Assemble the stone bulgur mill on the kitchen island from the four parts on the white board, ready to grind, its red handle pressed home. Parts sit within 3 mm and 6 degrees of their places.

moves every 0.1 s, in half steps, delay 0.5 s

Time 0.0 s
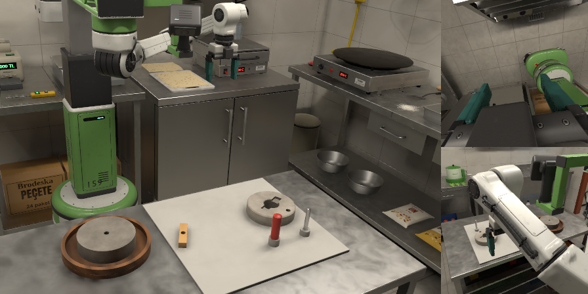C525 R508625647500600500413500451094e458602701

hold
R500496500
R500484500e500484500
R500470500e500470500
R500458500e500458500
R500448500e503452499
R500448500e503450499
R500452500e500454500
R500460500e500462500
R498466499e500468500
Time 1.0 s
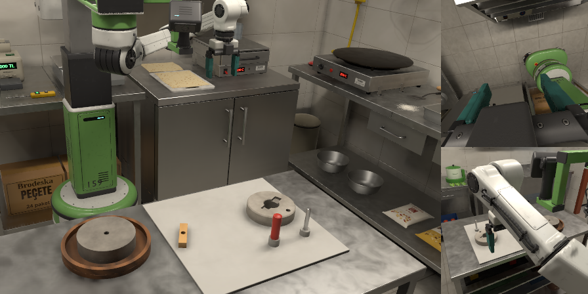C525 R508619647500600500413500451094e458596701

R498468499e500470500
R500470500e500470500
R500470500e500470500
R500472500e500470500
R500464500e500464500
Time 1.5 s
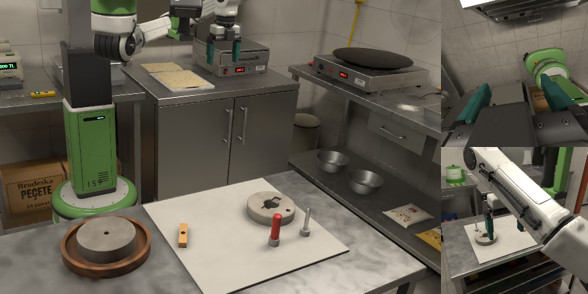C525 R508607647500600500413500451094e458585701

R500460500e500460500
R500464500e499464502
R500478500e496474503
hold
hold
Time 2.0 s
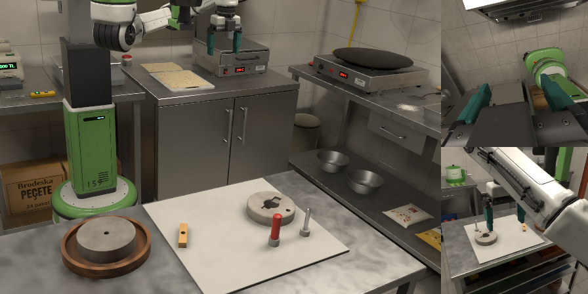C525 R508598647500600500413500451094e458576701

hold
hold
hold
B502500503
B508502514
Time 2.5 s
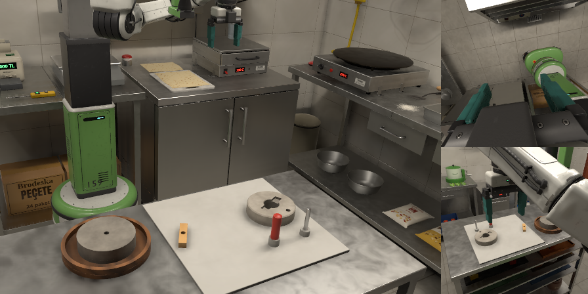C525 R508594647500600500413500451094e458571701

B517504530
B525506544
B531508554
R500498500 B534509560
B533509559
B529507552
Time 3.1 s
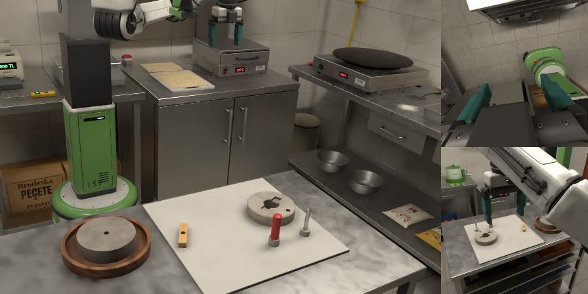C525 R511593649500600500415500448094e460571702

B523505541
B514503524
hold
hold
hold
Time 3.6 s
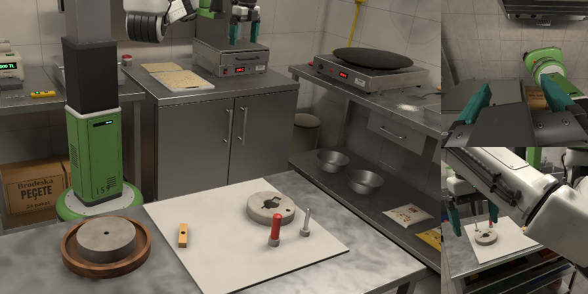C525 R530593665500600500427500432094e468571707

hold
hold
hold
R501500498
R506504496500502500500
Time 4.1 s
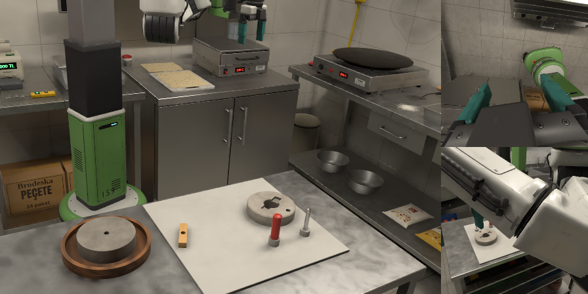C525 R534593671500600500431500427094e470571708

R516512490498506499500
R527520482498510499500
R538528472498516499500
R548538461498520499500
R558548448496524498500e569540482
R564558436497528496500e577548475
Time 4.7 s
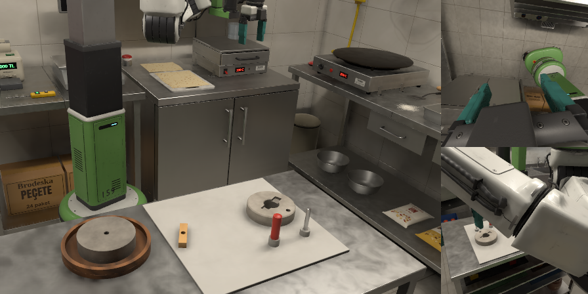C525 R535594670500600500431500428094e471572708

R566566423499532497500e582548468
R567574408498536499500e589550459
R565580394498538499500e591556449
R559586382499542497500e590558439
R549592371499544497500e587560431
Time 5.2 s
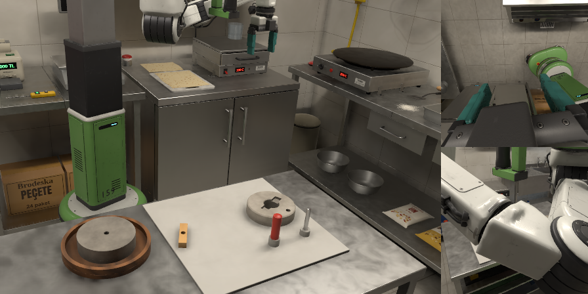C525 R547604660501600497419499441094e487580704

R537596360498546499500e582562422
R522598353498548499500e576562412
R508600351501548498500e567562408
R494600352502548496500e558560404
R479596354501548498500e547556403
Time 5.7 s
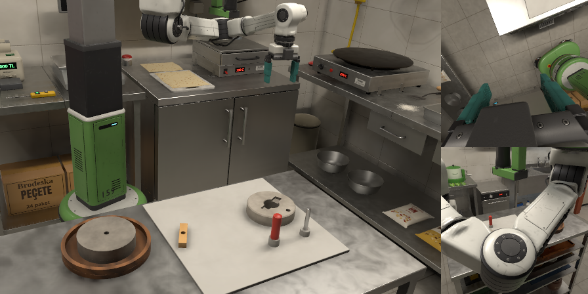C525 R564626632500600496404499473094e511594688

R467590362501548498500e535552404
R455584372501546498500e527550408
R448578386502542496500e519546416
R446570401502538496500e510540425
R448560415501534498500e504534433
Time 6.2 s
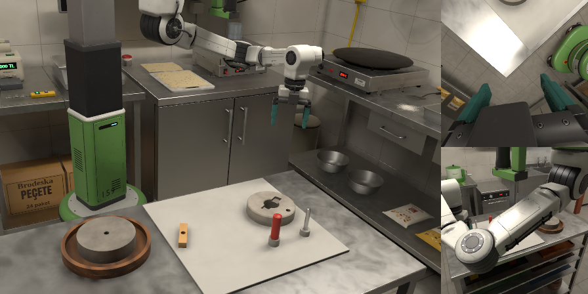C525 R566652593499600497401499517094e528610663

R452550430501528498500e500528445
R457542446501524498500e499524457
R465530461500518500500
R478518476500510500500
R490508489500504500500
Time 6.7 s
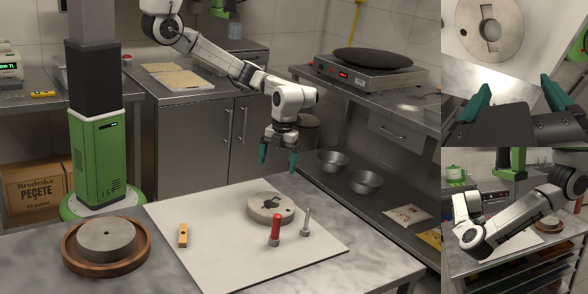C525 R553673563499600499416500554094e532621641

hold
hold
hold
hold
hold
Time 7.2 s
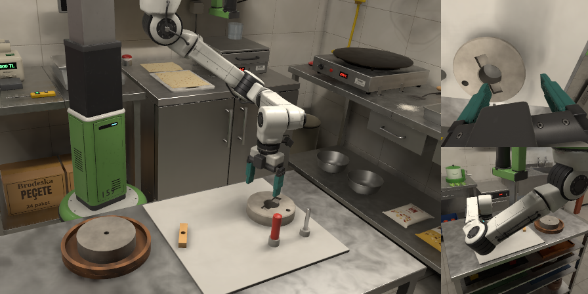C525 R545682551500600500426500567094e532625633

R499498502
R501498503
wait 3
R497502496500496500477
R494506490500492500500
R490516484500488500500
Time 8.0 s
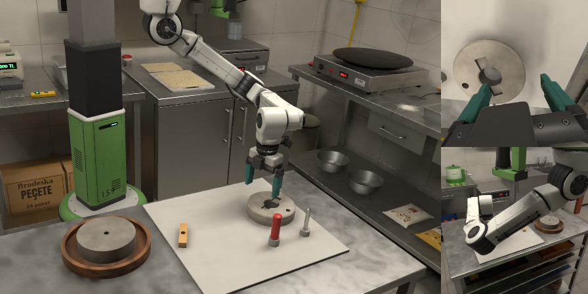C525 R545682552500600500426500567094e532625633

R490524484500484500500
R492536489500488500500
R495542496501494498460
R498538499498498499460
R501526498498498499460
R502514501500500500460
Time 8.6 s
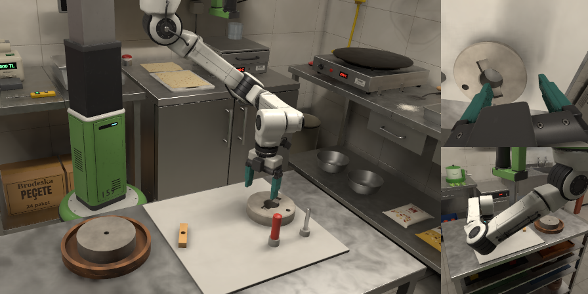C525 R543684549500600500422499562078e531628631

R502514501500498500490
R502514501500498500460
R502514501500498500490
R502514501500498500490
R502514501501498498490
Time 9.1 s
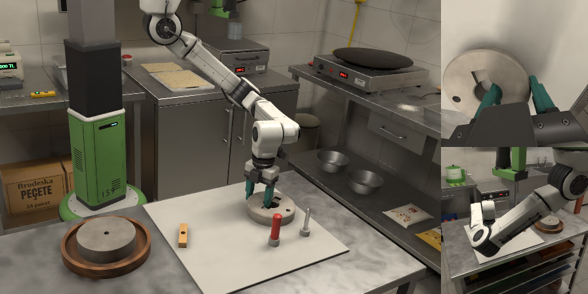C525 R542692548500600500419500559056e529631630

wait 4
R502514501500498500500
hold
hold
R502502501
R502490501
R502472501
R502454501
R503452499
R501454498
R501468498
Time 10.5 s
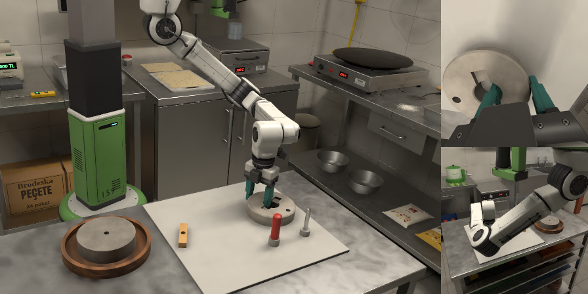C525 R542692548500600500419500559055e529631630

hold
hold
R501490498496500494500
R501490498
hold
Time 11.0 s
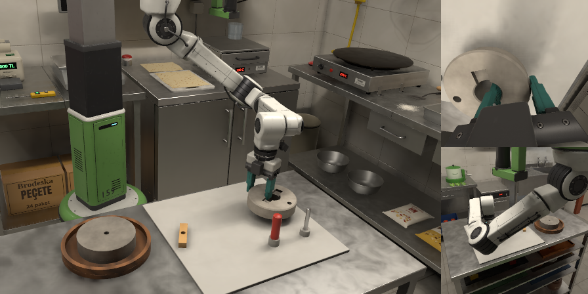C525 R542683548498600501419498558056e531628630

hold
R500490500495500496500
R493490497
R478488490
R456484476
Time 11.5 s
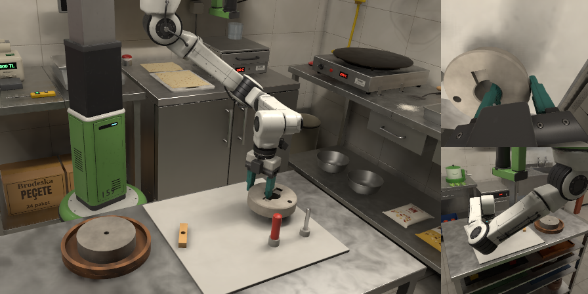C525 R542684548499600501419499558055e531628630

R432482465
R415482459
R408482456
R407480453495502496500e497508445
R403480453e512490439
R403480453e508488433
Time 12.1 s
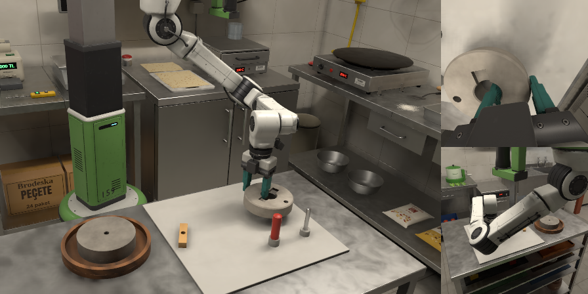C525 R536683545500600500418500558056e530630627

R405480454e504486427
R405480454e503484421
R405480457e497486419
R404480456495502496500e496478411
R405478454e487480407
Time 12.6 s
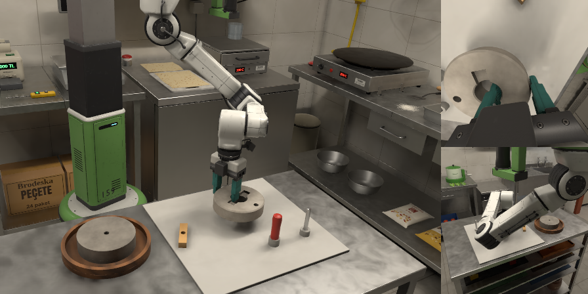C525 R511680533500600500419500558056e530631612

R405478452e471492408
R406478455e464494409
R406478455e468474405
R406478455e464470405
R405480454495502496500e450480411
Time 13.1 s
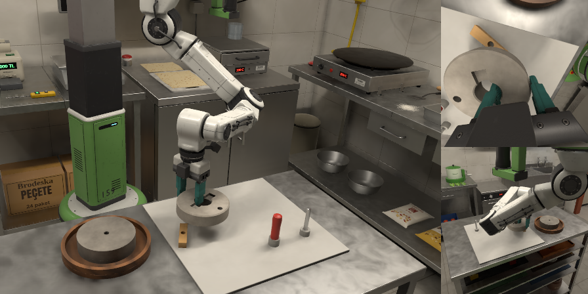C525 R485677522501600499419501559056e528628589

R405482454e440488418
R405484454e434488421
R406486455e429486426
R412488457e431484436
R423492463e437484447
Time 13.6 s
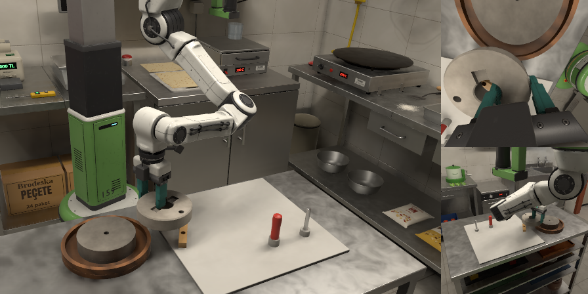C525 R459674510501600499419501559056e516624565

R446502474e453490464
R476514486e477500484
R498512495e495502497
R503502499e500498500
R503492499e501494498
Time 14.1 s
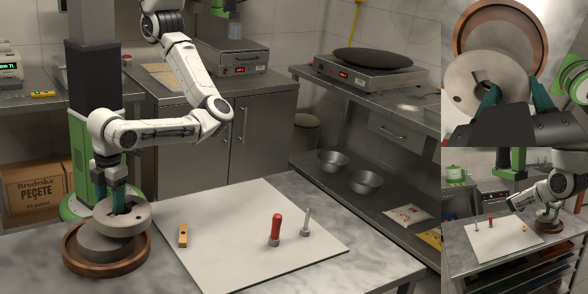C525 R434673498501600499420501559056e497622547

Re502494496
R503490499496500494500
hold
hold
hold
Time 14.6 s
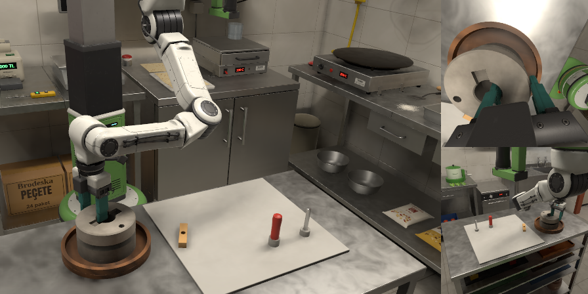C525 R428677496501600499420501559056e494623546

hold
R504490497
hold
hold
hold
R498498499
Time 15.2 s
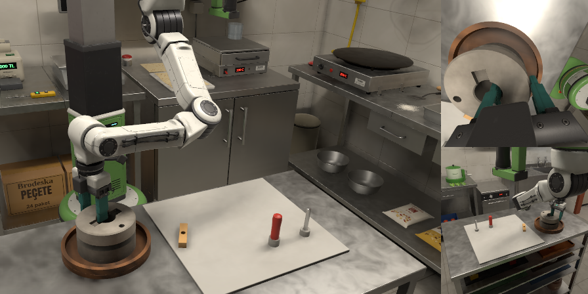C525 R428677496502600498420502559056e494623546

R498504499498500499500
R498506499
R500504500
hold
R500494500
hold
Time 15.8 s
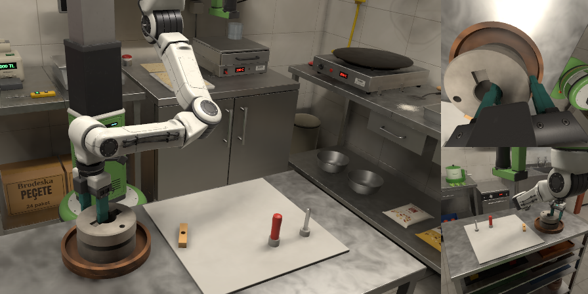C525 R429678495502600498420502560056e494624546

hold
R500502500500500500514
hold
R500500500
hold
hold
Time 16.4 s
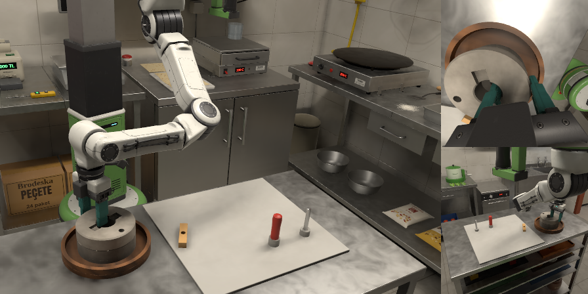C525 R428680495501600499420501559056e493624547

hold
hold
hold
hold
R499500502
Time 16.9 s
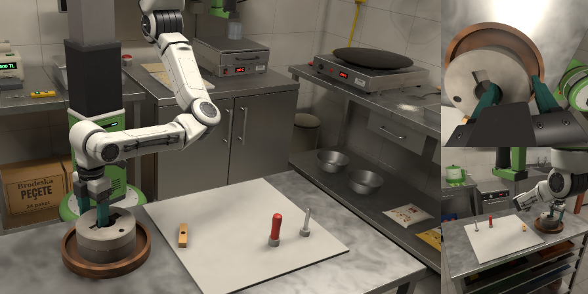C525 R428680495501600499420501559070e493624547

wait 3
R499482502
R499464502
R500442500e508472484
R507432499500500500469e514466485
R539444506e536476504
R576468512502498501500
R599486515
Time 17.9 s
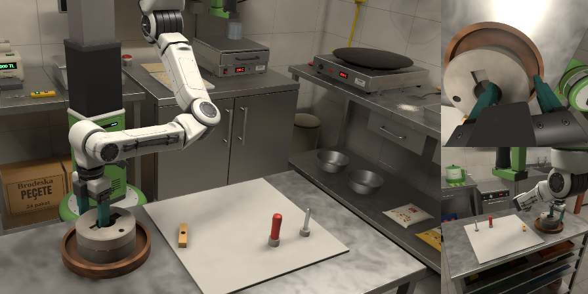C525 R428677495501600499420501559070e494623546

R603492517502498501500e570494552
R603494517500498500500e577474548
R606494516500496500500e574470549
R605496517
R603496517
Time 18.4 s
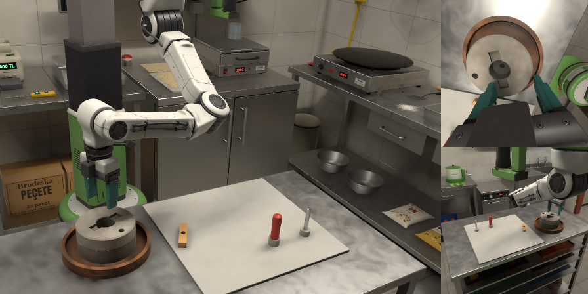C525 R439665497500600499419501559068e505619550

R604498515501496498500
R606500516
R605500517
R603498517500498500500e538484554
R604498515500496500500
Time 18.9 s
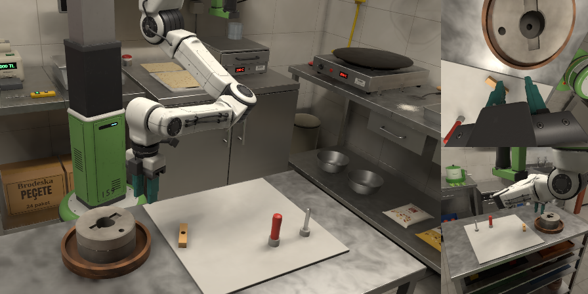C525 R467664501500600499418500557039e523614565

R606498516
R606498516500498500500
R605498517502496501500
R605498517
R605498517501498498500e519480534
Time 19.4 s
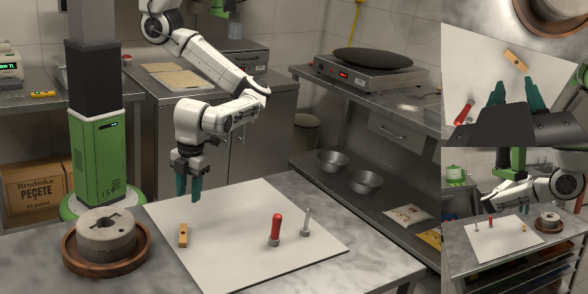C525 R495664505500600499416501555039e534612580

R605498517499498497500e518478531
R605500517500496500500
R606502516500496500500
R606502516
R603504517501498498500
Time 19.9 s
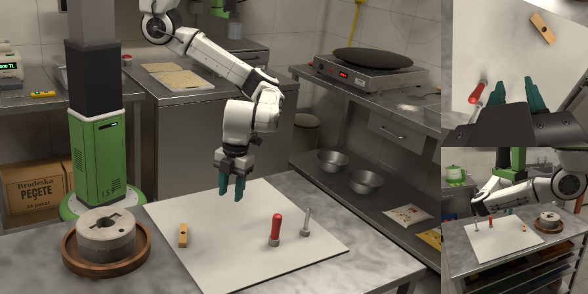C525 R523663509499600500415500553039e540608591

R601504516500496500500
R595506515
R584510514
R554518508499498497500
R524522501
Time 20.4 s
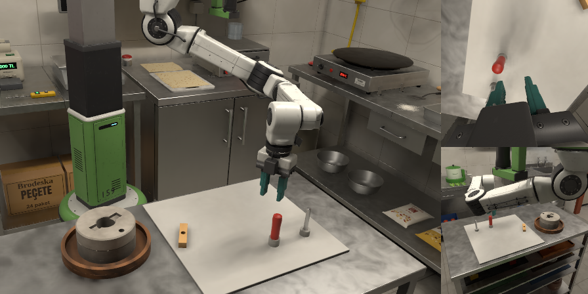C525 R552664513500600500414500551039e543604595

R507516499
hold
R499500502
hold
R500502500
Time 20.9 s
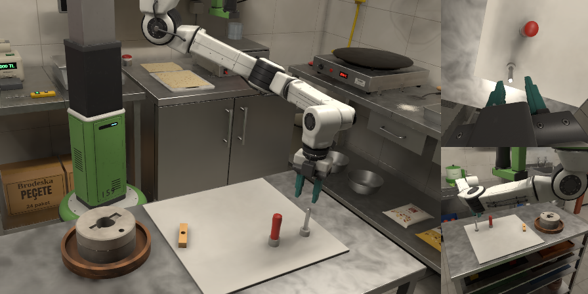C525 R572667516499600500413500549039e542603593

R504510500
R508522502
R507534503
R505542503500500500462
R502536501
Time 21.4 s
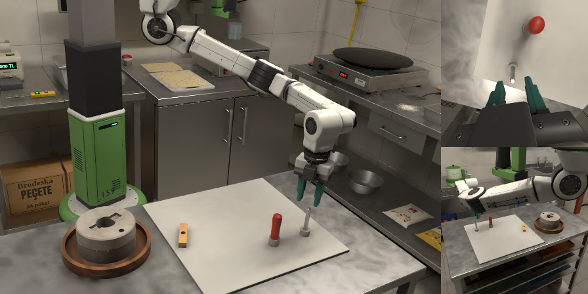C525 R573669516500600500413500549039e542603593

R500524500
R500512500
hold
hold
hold
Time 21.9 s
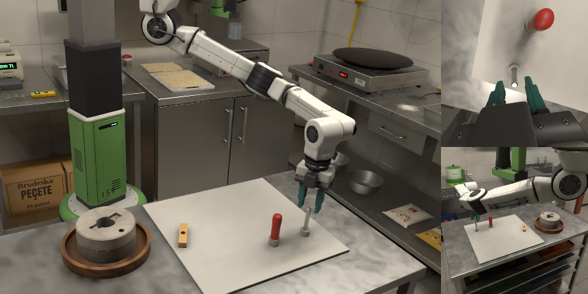C525 R575677516500600500413500549039e540607591

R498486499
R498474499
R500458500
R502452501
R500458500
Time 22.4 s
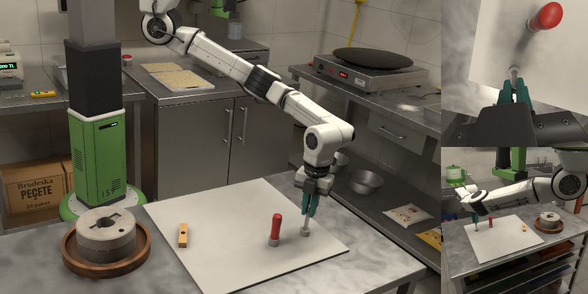C525 R575679516500600500413500549011e540608591

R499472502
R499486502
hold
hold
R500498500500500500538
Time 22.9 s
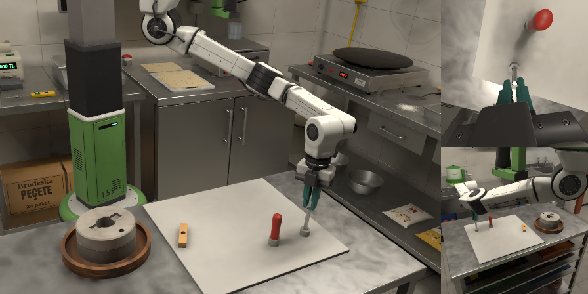C525 R575670516500600500413500549010e542604592

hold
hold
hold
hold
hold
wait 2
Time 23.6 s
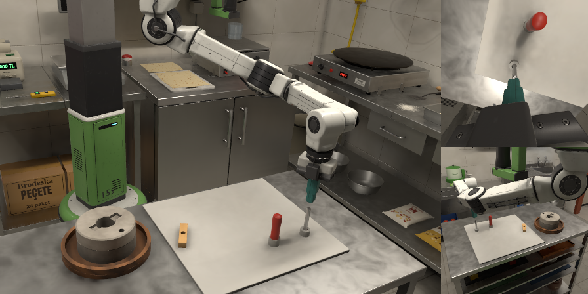C525 R575668516500600500413500549000e542603593

hold
hold
hold
hold
R500512500
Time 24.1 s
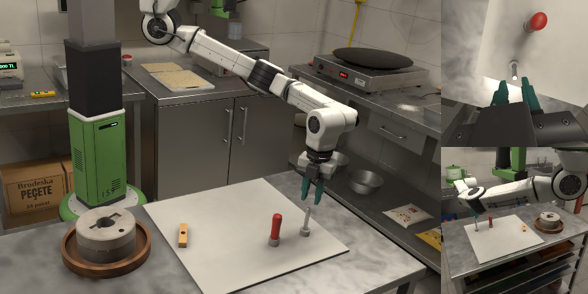C525 R575668516500600500413500549036e542603593

R500526500
R498538499
R498544499500500500462
R498538499e495510493
R498526499
R500512500
hold
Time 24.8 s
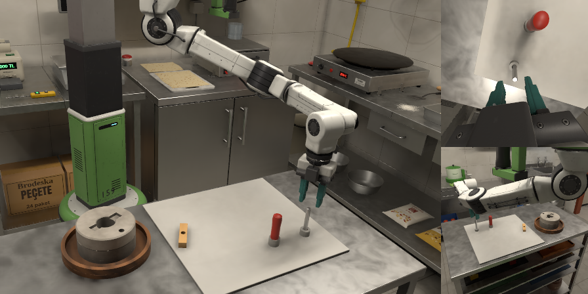C525 R575671516500600500413500549038e541605592

hold
hold
R499486502
R499474502
R500458500
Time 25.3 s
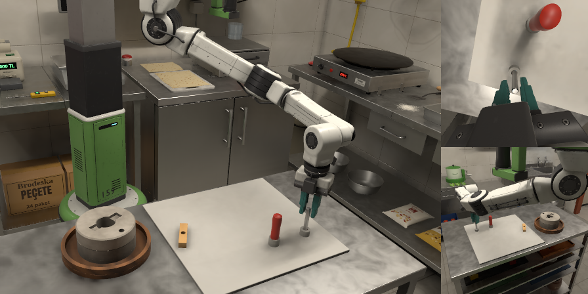C525 R574679516500600500413500549014e540607591

R502452501
R500456500
R500470500
R500484500
R500494500
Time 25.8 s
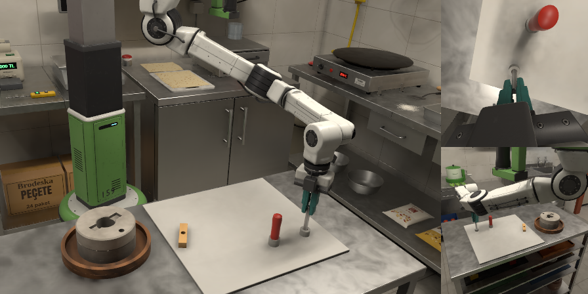C525 R574676516500600500413500549011e541606592

hold
hold
R482496500
R460494501
R433490501500498500500
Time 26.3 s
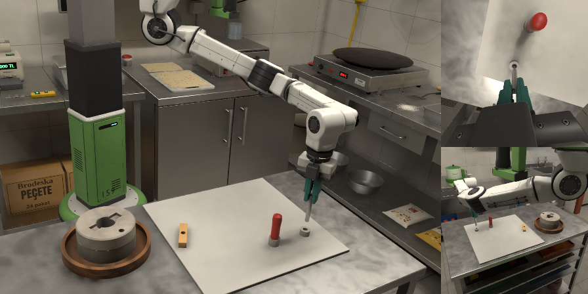C525 R575668516500600500413500549011e542603593

R412488502e501512525
R397486501502498501500e498512521
R392486499502498501500e497516512
R391486496501496503500e494518504
R389486495e493516497
R388484493500498500500
